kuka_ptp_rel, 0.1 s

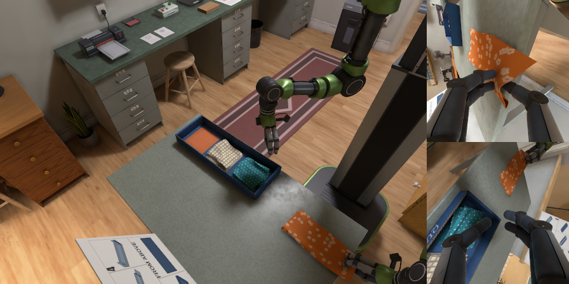R joints 27 -6 112 8 -104 -77, 457 -280 155, 46 59 -67, 41 53 74, 22, tips 0 -20 145, 12 18 147, -12 19 146. L joints 7 20 56 15 -77 -95, 577 141 27, 8 -81 -59, -6 58 -81, 1, tips 0 7 141, 12 -11 143, -12 -10 143. Torso joints 754. Base. Camera 1009 38 950, -41 -49 -77, -71 70 -7

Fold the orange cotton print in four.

R: GRIP(21.9)
L: GRIP(0.0)
L: SET_thumb({thumb_x 0.0, thumb_y 24.9, thumb_z 14.4})
L: SET_index({index_x 0.0, index_y -20.6, index_z 9.3})
L: SET_middle({middle_x 0.0, middle_y -20.7, middle_z 9.3})
